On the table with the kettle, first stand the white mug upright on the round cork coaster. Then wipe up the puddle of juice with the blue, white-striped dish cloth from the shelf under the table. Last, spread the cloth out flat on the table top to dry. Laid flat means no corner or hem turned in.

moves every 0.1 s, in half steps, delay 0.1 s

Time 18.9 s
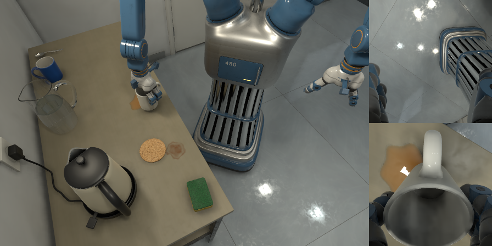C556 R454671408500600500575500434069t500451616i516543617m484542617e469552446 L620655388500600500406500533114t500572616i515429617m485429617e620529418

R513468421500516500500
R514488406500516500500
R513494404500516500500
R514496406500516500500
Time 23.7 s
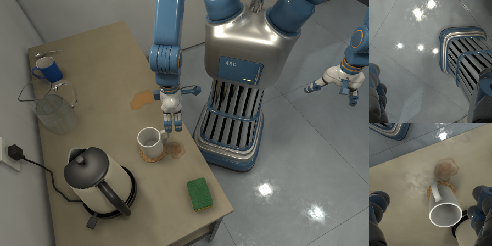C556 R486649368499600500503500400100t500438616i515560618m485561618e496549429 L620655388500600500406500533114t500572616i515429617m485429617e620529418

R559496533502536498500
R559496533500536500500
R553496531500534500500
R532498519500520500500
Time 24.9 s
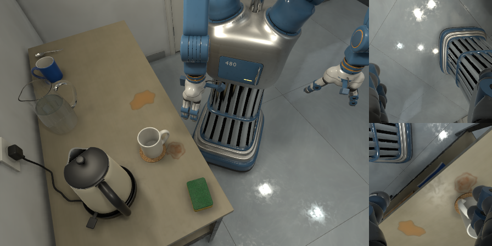C556 R504650378502600502464502407100t500438616i515560618m485561618e508541432 L620655388500600500406500533114t500572616i515429617m485429617e620529418

R553540525511544493500e550518477
R557548529512556495500e558522475
R557550531512564499500e568526476
R553550529512570501500e576528479
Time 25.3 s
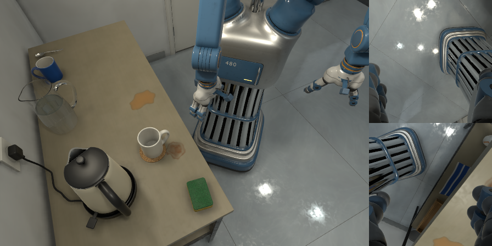C556 R516660384508599509432512428100t500438616i515560618m485561618e519545427 L620655388500600500406500533114t500572616i515429617m485429617e620529418

R545548526509574505500e581532483
R534542521505574510500e581532489
R521536514501572512500e578532495
R513530507497568512500e574532501
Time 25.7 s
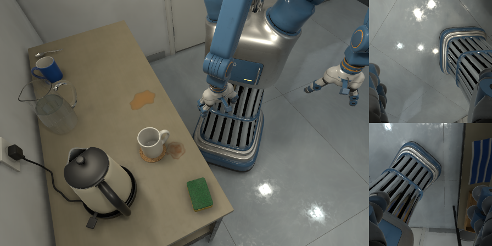C556 R525670389508599510403510477100t500438616i515560618m485561618e537552423 L620655388500600500406500533114t500572616i515429617m485429617e620529417

R506524501493560513500e567530504
R502516498491550511500e557524507
R498510496491538509500e543520506
R496506496493526507500e529514505
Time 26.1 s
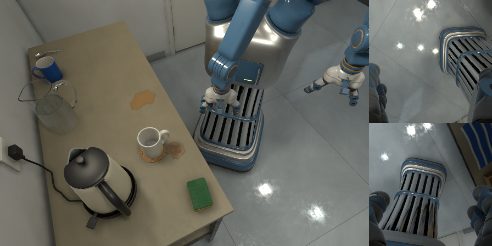C556 R526675389502600503402502520100t500438616i515560618m485561618e552558424 L620655388500600500406500533114t500572616i515429617m485429617e620529418

R498502498496514504500
R500500500
hold
hold
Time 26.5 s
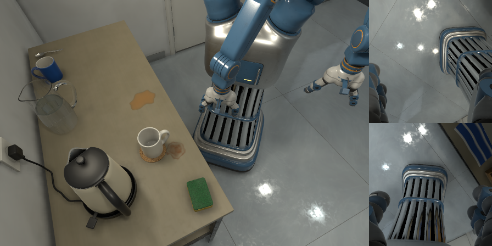C556 R525676389500600500404500529100t500438616i515560618m485561618e556560425 L620655388500600500406500533114t500572616i515429617m485429617e620529418

R500500500 L500502500
R500506500e500506500 L500506500e504506500
R500516500e500516500 L500514500e504516502
R500524502e500526500 L500524502e502526504
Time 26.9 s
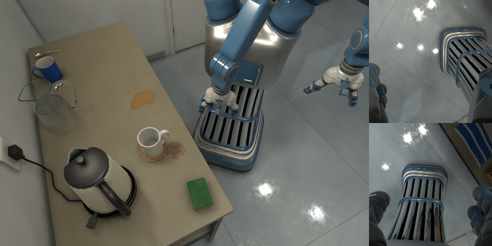C556 R525677389500600500404500529100t500438616i515560618m485561618e556561424 L620656388500600500406500533114t500572616i515429617m485429617e621530417

R500532502e500534502 L500534502e500534502
R500542500e500540498 L500542500e498542498
R500550500e498546496 L500548500e497546492
R500550500e498546496 L500550500e499546492
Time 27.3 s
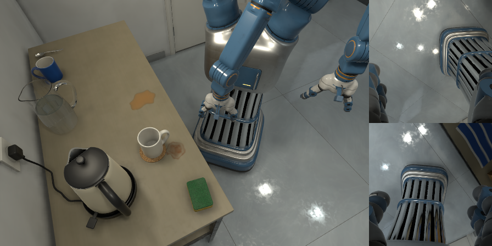C556 R525686389500600500404500529100t500438616i515560618m485561618e556568424 L620665388500600500406500533114t500572616i515429617m485429617e621537417

R500542500e500542498 L500544500e500542498
R500538500e500540500 L500538500e500540502
R500538500e500540500 L500538502e500540502
R500540500e500540500 L500540500e500540500
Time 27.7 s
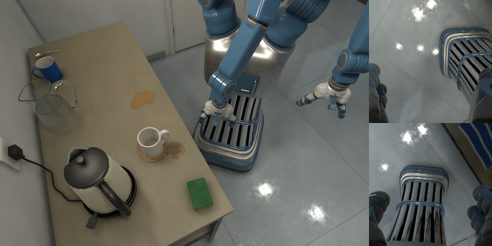C556 R525696389500600500404500529100t500438616i515560618m485561618e556578424 L620675388500600500406500533114t500572616i515429617m485429617e620547416

R500542500e500542498 L500542500e500542498
R500540502e500540500 L500540500e500540500
R500540502e500540500 L500540502e500540502
R500540500e500542500 L500540502e500540500
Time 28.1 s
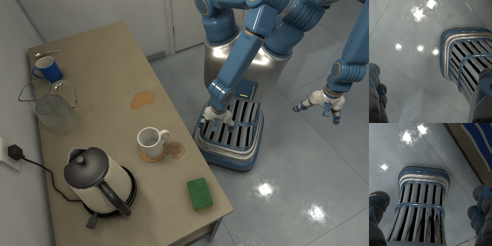C556 R525705389500600500404500529100t500438616i515560618m485561618e556587424 L620684388500600500406500533114t500572616i515429617m485429617e620556416

R500538500e500540500 L502538500e500538502
R500538500e500540500 L502538500e500540502
R500540500e500540500 L500540500e500540500
R500540500e500540500 L498540500e500540500
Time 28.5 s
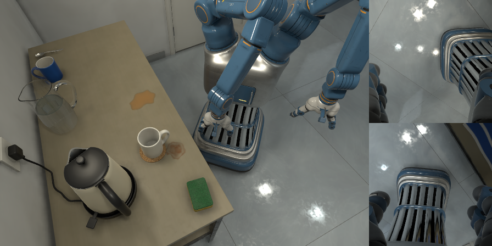C556 R525714389500600500404500529100t500438616i515560618m485561618e556596424 L620693388500600500406500533114t500572616i515429617m485429617e620566416

R500538500e500540500 L500538500e500540502
R500540502e500540500 L500540502e500540502
R500540502e500540500 L500540502e500540502
R500542500e500542500 L500542500e500542500
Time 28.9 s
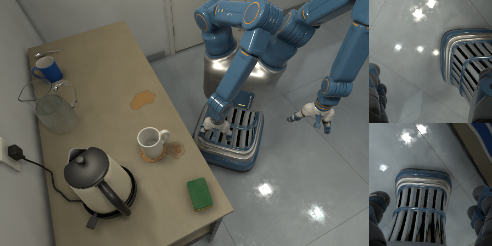C556 R525723389500600500404500529100t500438616i515560618m485561618e556606424 L620702388500600500406500533114t500572616i515429617m485429617e620575416

R500540500e500542500 L500540500e500542500
R500538500e500540502 L500538500e500538502
R500530500e502536504 L500532500e503534508
R500522500e503528506 L500522500e503528512
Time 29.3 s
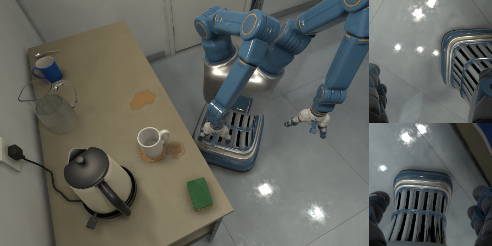C556 R525732389500600500404500529100t500438616i515560618m485561618e556615424 L620711388500600500406500533114t500572616i515429617m485429617e620584416

R500512502e500516502 L500512500e501514508
Re500504500
hold
hold
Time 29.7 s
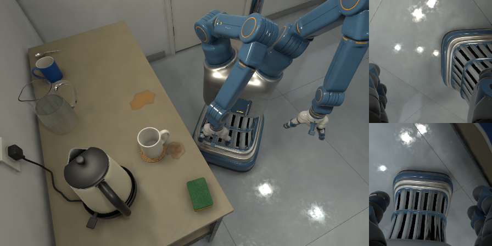C556 R525734389500600500404500529100t500438616i515560618m485561618e556618425 L620713388500600500406500533114t500572616i515429617m485429617e621588418

hold
hold
R494544505498510500500t500504500i500496500m500496500
R489588507494518501500t500510500i500491500m500491500
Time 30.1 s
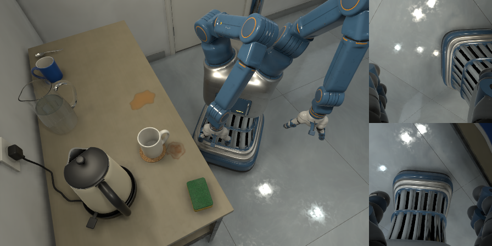C556 R525735389500600500405500530099t500438616i515560618m485561618e556618425 L620714388500600500406500533114t500572616i515429617m485429617e621588418

R483602510494520503500t500512500i500489500m500489500e464562457
R483600512494520503500t500511500i500489500m500489500e460566459
R485600511492520503500t500511500i500489500m500489500e446566461
R485598507492522503500t500511500i500489500m500489500e445572465
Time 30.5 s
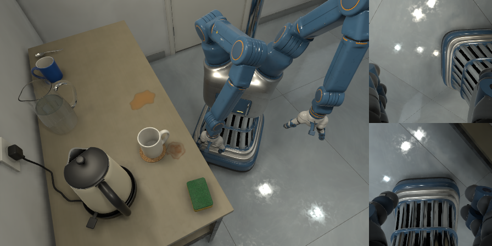C556 R522758391498600496410500544077t500450616i515549618m485550618e549632416 L620714388500600500406500533114t500572616i515429617m485429617e621588418

R476596504492524503500t500501500i500499500m500499500e468580475
R468592499492522503500t500505499i500496499m500496499e491592485
R452580484490502505500t500504500i500496500m500496500
R437564470491480509500i500495500m500495500
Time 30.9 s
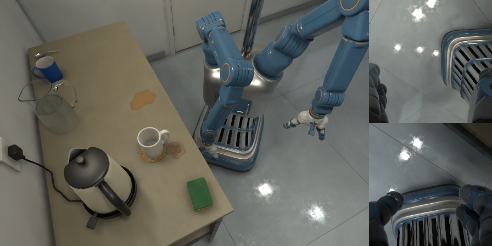C556 R515779391495599491418501558064t500457616i515543617m485544617e541650410 L620714388500600500406500533114t500572616i515429617m485429617e621588418

R426546461491472511500t500502500i500498500m500498500
R417534453489472513500t500507499i500494499m500494499
R415526449489470513500t500501500i500499500m500498500
R421522453491470511500t500499500
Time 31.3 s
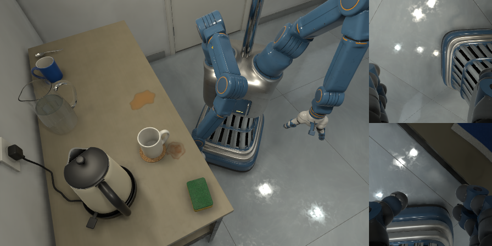C556 R498790382489598483408497540054t500462616i515538617m485539617e538667409 L620714388500600500406500533114t500572616i515429617m485429617e621588418

R451512470495482507500
hold
hold
hold
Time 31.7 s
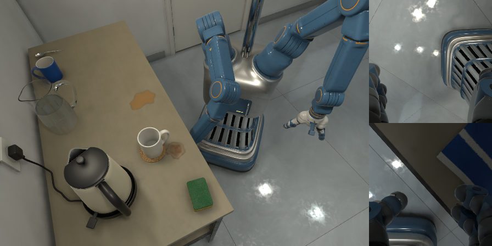C556 R490792377487597478405494530056t500460616i515539617m485539617e533674410 L620714388500600500406500533114t500572616i515429617m485429617e621588418

R500500500
hold
R485502491
R456506476
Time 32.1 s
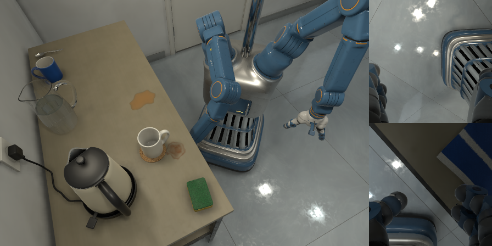C556 R490792377487597478405494530056t500460616i515539617m485539617e533674410 L620714388500600500406500533114t500572616i515429617m485429617e621588418

R437508468
R435506466
R443506471500498500500
R456506478
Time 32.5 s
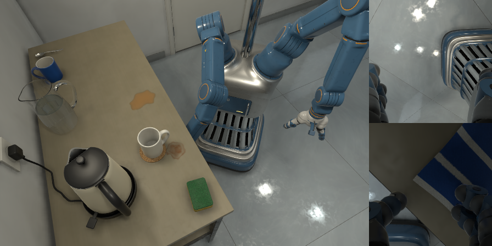C556 R477794370487597478405494530056t500460616i515539617m485539617e521678410 L620714388500600500406500533114t500572616i515429617m485429617e621588418

R472504484
hold
hold
hold
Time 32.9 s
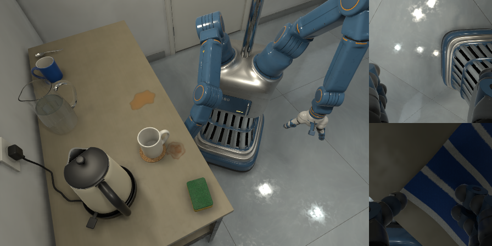C556 R472795367487597478405494529056t500460616i515539617m485539617e516683412 L620714388500600500406500533114t500572616i515429617m485429617e621588418

R496512498502500498500
R492526499504502496500e475530514
R494526501504502498500e473528512
R496516498502500498500e481520512
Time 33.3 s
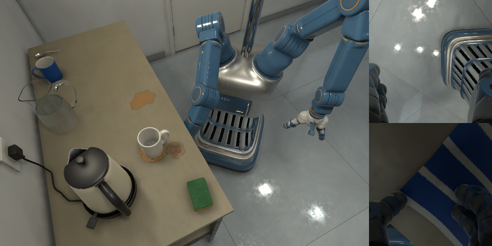C556 R470798367489597480405495530056t500460616i515539617m485539617e513686413 L620714388500600500406500533114t500572616i515429617m485429617e621588418

R498508500e491512507
Re496504500
R500500500
hold
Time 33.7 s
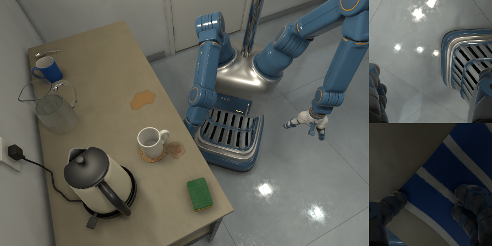C556 R470800367490598481405496530056t500460616i515539617m485539617e511689415 L620714388500600500406500533114t500572616i515429617m485429617e621588417

Rt500503500i500497500m500497500
Rt500505500i500495500m500495500
Ri500495500m500495500
Rt500505500i500495500m500495500
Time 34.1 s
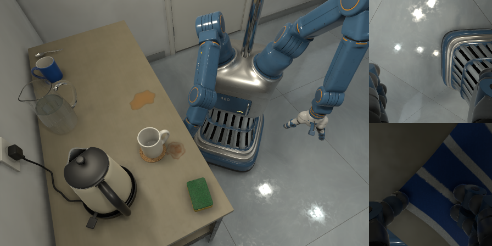C556 R470800367490598481405496530051t500462616i515536617m485536617e511689415 L620714388500600500406500533114t500572616i515429617m485429617e621588418

Rt500505500i500495500m500495500
Rt500505500i500495500m500495500
Rt500505500i500495500m500495500
Rt500505500i500495500m500495500
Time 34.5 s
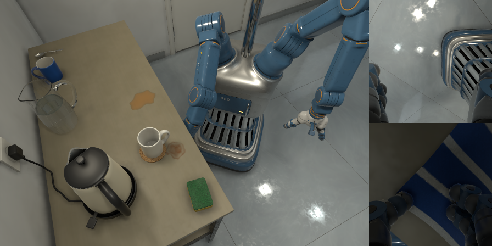C556 R470800367490598481405496530040t500468616i515531617m485531617e511689415 L620714388500600500406500533114t500572616i515429617m485429617e621588418

Rt500505500i500495500m500495500
Rt500505500i500495500m500495500
Rt500505500i500495500m500495500
Rt500505500i500495500m500495500
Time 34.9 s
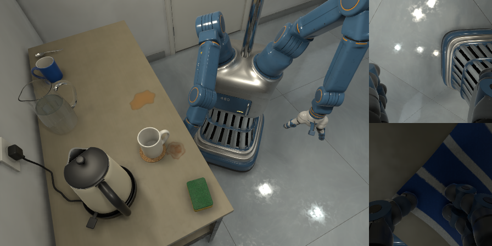C556 R470800367490598481405496530030t500473616i515526618m485526618e511689415 L620714388500600500406500533114t500572616i515429617m485429617e621588417

Rt500505500i500494500m500494500
Rt500505500i500494500m500494500
Rt500505500i500494500m500494500
Rt500505500i500494500m500494500
